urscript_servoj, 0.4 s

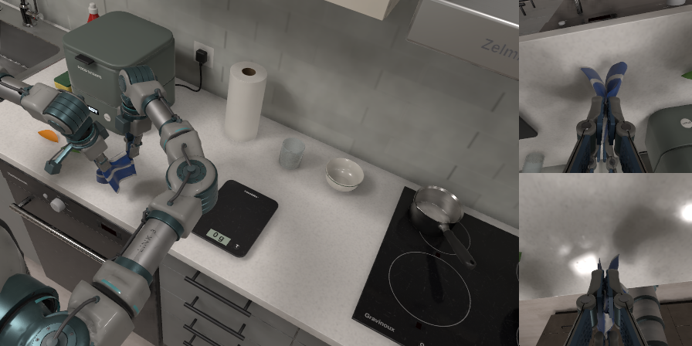R joints 101 3 -89 66 103 -91 -106, 532 66 125, -8 10 -99, -19 -98 -8, 2. L joints 104 33 -87 121 83 -93 76, 444 84 138, 33 2 -94, 19 98 9, 4. Torso joints 348. Base. Camera -93 -518 931, 66 24 -71, 46 -88 14
servoj([1.7612, 0.0585, -1.5592, 1.1446, 1.8036, -1.5940, -1.8567]) # right
rq_move(249) # right
servoj([1.8075, 0.5729, -1.5245, 2.1066, 1.4476, -1.6307, 1.3189]) # left
rq_move(245) # left
set_torso([0.348])
set_base([0.000, 0.000, 0.0000])

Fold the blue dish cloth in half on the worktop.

servoj([1.7128, -0.0639, -1.5245, 0.9633, 1.7860, -1.5397, -2.0767]) # right
rq_move(253) # right
servoj([1.8202, 0.5752, -1.5912, 2.0837, 1.4158, -1.7148, 1.4219]) # left
rq_move(238) # left
set_torso([0.350])
